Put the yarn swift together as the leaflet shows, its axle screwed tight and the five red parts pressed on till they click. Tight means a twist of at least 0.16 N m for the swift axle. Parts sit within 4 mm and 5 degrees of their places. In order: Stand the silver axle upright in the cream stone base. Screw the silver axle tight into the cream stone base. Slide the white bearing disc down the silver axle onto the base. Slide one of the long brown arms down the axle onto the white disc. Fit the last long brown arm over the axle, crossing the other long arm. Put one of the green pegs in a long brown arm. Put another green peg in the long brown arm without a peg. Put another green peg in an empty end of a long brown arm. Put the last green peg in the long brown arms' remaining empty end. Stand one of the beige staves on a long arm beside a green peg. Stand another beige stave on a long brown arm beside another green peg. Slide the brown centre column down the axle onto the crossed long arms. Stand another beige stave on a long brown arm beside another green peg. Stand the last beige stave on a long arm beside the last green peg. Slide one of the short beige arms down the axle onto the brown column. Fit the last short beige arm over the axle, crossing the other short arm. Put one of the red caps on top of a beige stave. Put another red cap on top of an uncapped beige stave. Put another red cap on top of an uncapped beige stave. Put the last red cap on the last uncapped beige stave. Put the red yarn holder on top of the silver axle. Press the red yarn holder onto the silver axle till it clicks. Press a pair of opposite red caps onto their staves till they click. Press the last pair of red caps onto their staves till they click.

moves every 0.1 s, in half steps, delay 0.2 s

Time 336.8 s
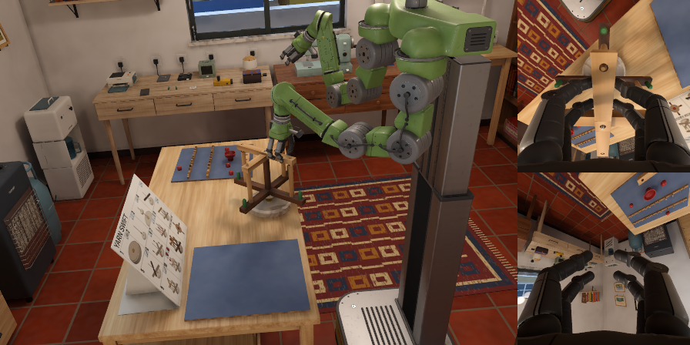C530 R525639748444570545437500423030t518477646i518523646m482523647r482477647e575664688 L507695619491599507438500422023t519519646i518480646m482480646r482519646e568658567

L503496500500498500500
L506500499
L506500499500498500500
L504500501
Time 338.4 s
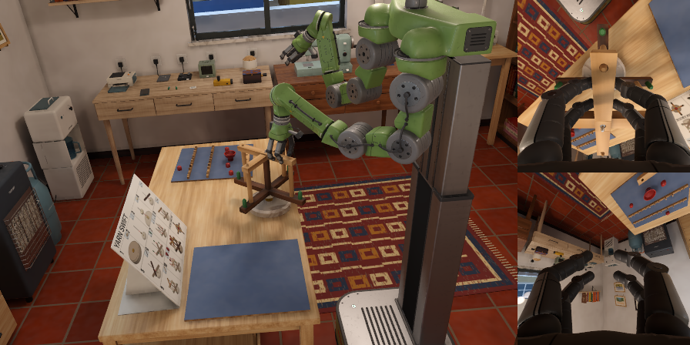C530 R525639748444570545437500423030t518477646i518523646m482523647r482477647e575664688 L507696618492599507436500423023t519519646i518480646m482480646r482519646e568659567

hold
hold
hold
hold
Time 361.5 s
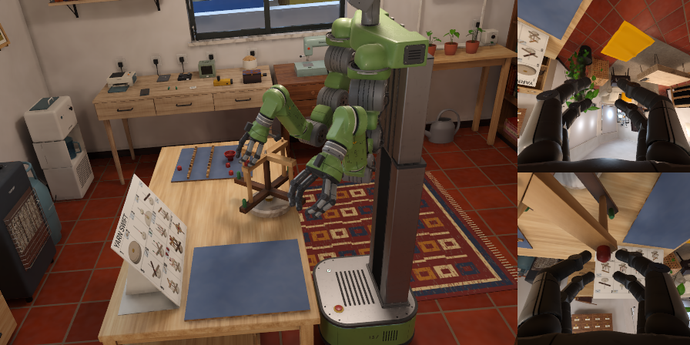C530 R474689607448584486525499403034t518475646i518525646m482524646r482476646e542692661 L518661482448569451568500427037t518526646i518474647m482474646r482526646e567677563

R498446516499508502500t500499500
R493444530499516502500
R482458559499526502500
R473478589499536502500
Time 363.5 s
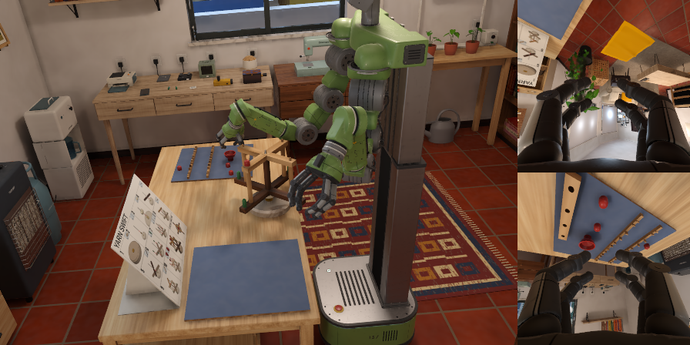C530 R450717702474576559408500460035t518474646i518525646m482525646r482475646e534701688 L518661482448569451568500427037t518526646i518474647m482474646r482526646e567677563

R478590568515538506500
R486582544511526505500
R493564520505514504500
R498546506
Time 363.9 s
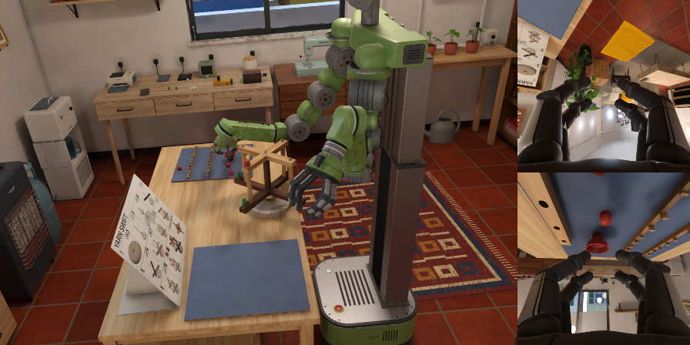C530 R446734718492568573401500489035t518474646i518525646m482525646r482475646e527698691 L518661482448569451568500427037t518526646i518474647m482474646r482526646e567677563

R500526500
hold
Re493484485
R502502501500500500500
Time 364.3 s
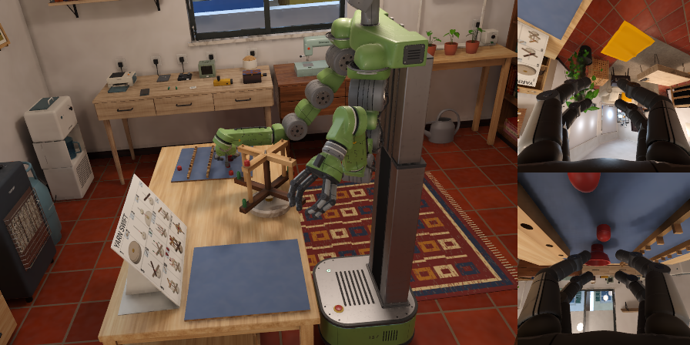C530 R446740718493568573400499491035t518474646i518525646m482525646r482475646e526697691 L518661482448569451568500427037t518526646i518474647m482474646r482526646e567677563

hold
hold
R500512500
R500522497497500500500
R501528498
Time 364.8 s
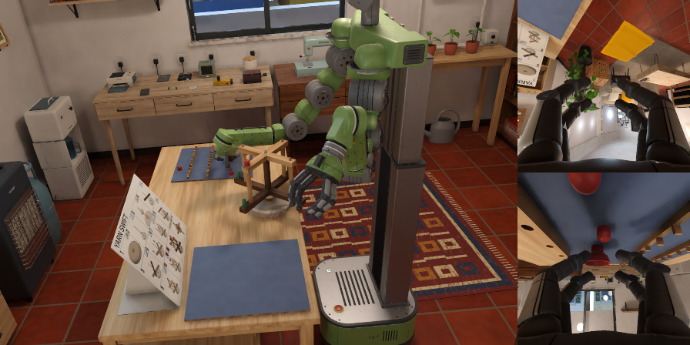C530 R446740718493567573400499491035t518474646i518525646m482525646r482475646e526697690 L518661482448569451568500427037t518526646i518474647m482474646r482526646e567677563

R502530501
R500528503
R500522503
R500512503
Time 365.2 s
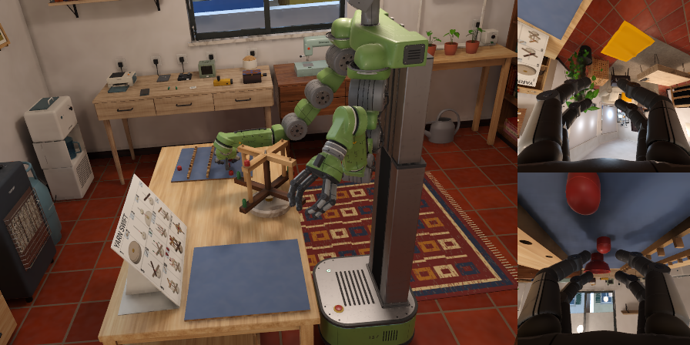C530 R446746718493568573400499491035t518474646i518525646m482525646r482475646e525696690 L518661482448569451568500427037t518526646i518474647m482474646r482526646e567677563

R503506502
hold
hold
R500502503
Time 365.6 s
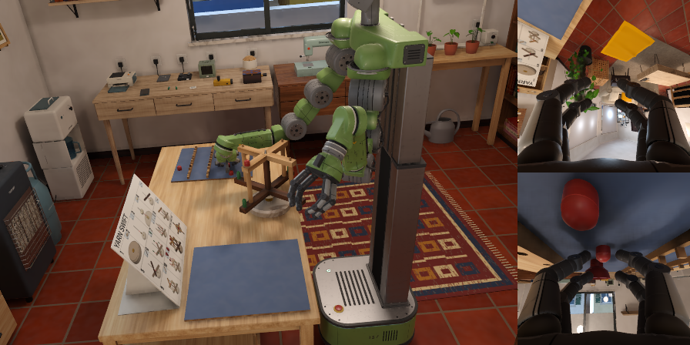C530 R446748718493568573400499491035t518474646i518525646m482525646r482475646e525697690 L518661482448569451568500427037t518526646i518474647m482474646r482526646e567677563

hold
Rt500504500i500495500m500495500r500505500
Rt500510500i500490500m500489500r500511500
Rt500511500i500489500m500488500r500512500
Rt500501500i500498499m500497499r500503499
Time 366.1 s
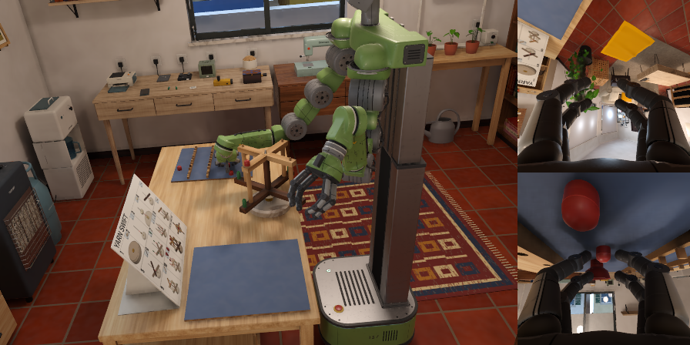C530 R445748718493568573400499491026t518479646i518521646m482521647r482479647e525696690 L518661482448569451568500427037t518526646i518474647m482474646r482526646e567677563

Rt500503499i500493498m500494498r500506498
Rt500507497i500488496m500491496r500509496
Ri500490497
Rt500509497i500490497m500493498r500507498
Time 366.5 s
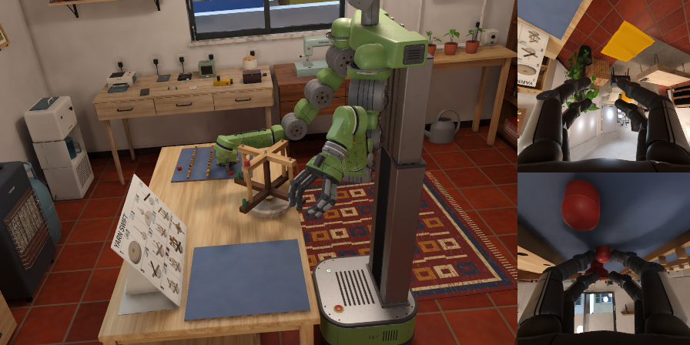C530 R445748718493568573400499491018t518482646i518516646m482512645r482488645e525696690 L518661482448569451568500427037t518526646i518474647m482474646r482526646e567677563

hold
hold
Ri500489496
hold
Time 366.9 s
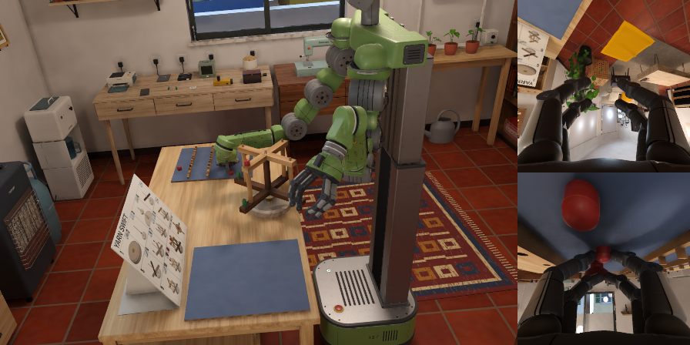C530 R445748718493568573400499491017t518483646i518516646m482507643r482493643e525696690 L518661482448569451568500427037t518526646i518474647m482474646r482526646e567677563

R500500503
R500488503
R502476504
R503468502
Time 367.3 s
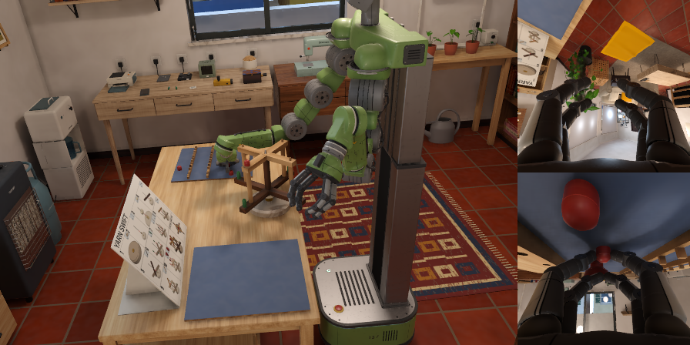C530 R445747718493568573400499491017t518483646i518516646m482507643r482493643e525696690 L518661482448569451568500427037t518526646i518474647m482474646r482526646e567677563

R502468501
R502480501
R502494501
hold
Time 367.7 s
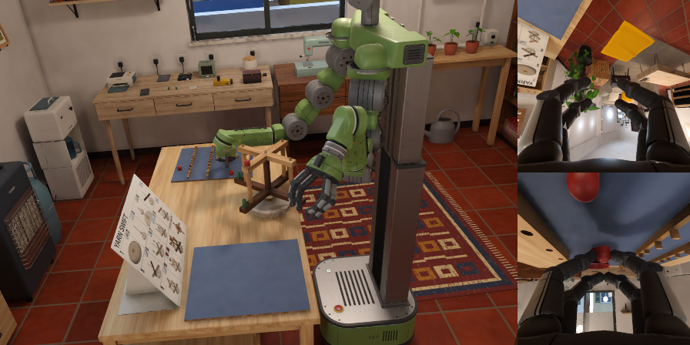C530 R446741718493568573400499491017t518483646i518516646m482507643r482493643e526697690 L518661482448569451568500427037t518526646i518474647m482474646r482526646e567677563

hold
R502484501500498500500
R503460500500494500500
R507436487500484500500 L504500505
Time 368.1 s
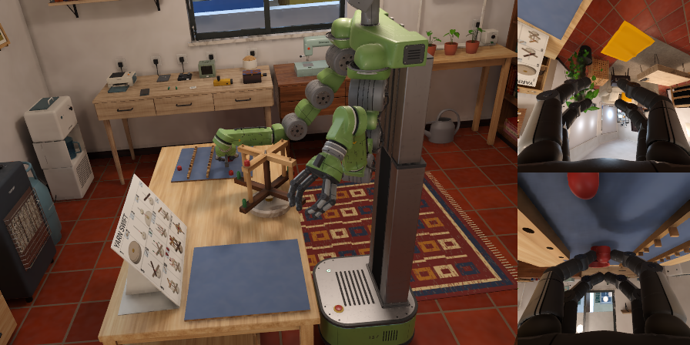C530 R445738717492568573401499490017t518484646i518516646m482507643r482493643e526697690 L518661482448569451568500427037t518526646i518474647m482474646r482526646e567677563

R514422473500470500500
R525410451498454499500
R534406436498444499500
R543410420497438500500
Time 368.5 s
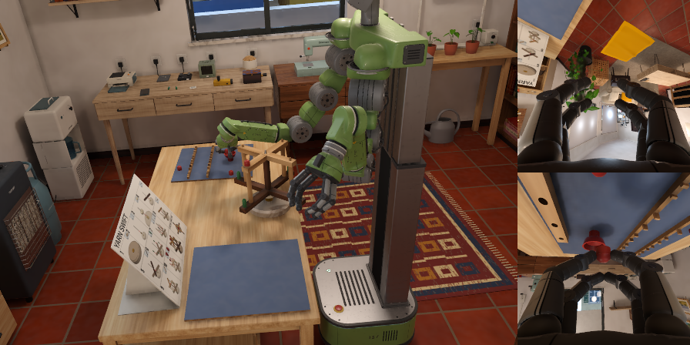C530 R447723711477569569405499470017t518484646i518516646m482507643r482493643e534702690 L518661482448569451568500427037t518526646i518474647m482474646r482526646e567677563

R549418412499436502500
R552428404499434502500
R553434403500434500500
R559440404500436500500
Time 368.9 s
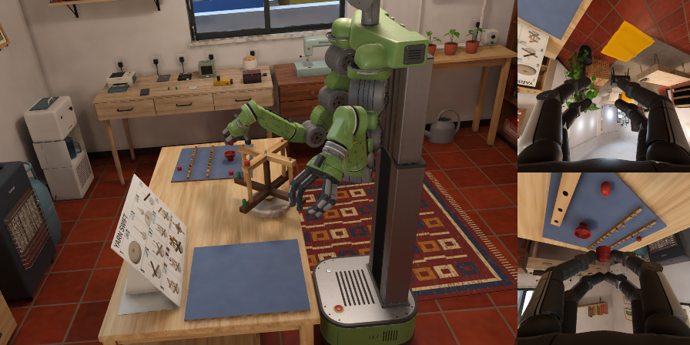C530 R456705692448569550428497430017t518484646i518516646m482507643r482493643e547707688 L518661482448569451568500427037t518526646i518474647m482474646r482526646e567677563

R562444407500436500500
R565448406500436500500
R568450406500436500500
R572454407499438502500
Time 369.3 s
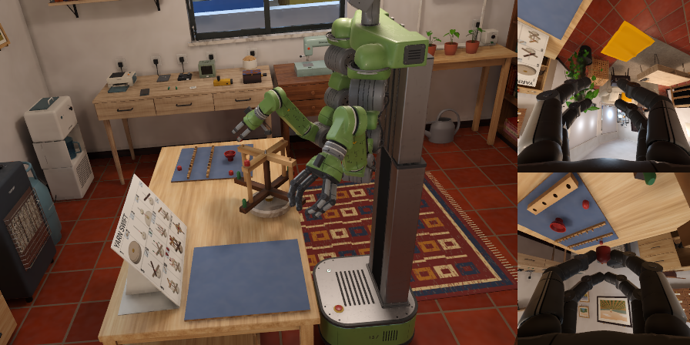C530 R468692670431568522467497406017t518484646i518516646m482507643r482493643e556708687 L518661482448569451568500427037t518526646i518474647m482474646r482526646e567677563

R574454408499438502500
R574458408500436500500
R575460406500436500500
R578464406500436500500
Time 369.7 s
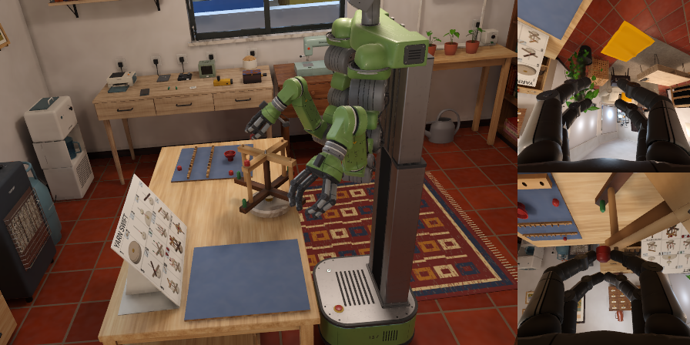C530 R485681647428568486516498401017t518484646i518516646m482507643r482493643e560706686 L518661482448569451568500427037t518526646i518474647m482474646r482526646e567677563

R582464406500436500500
R583468409498434499500
R584474410498434499500
R578492418498436499500
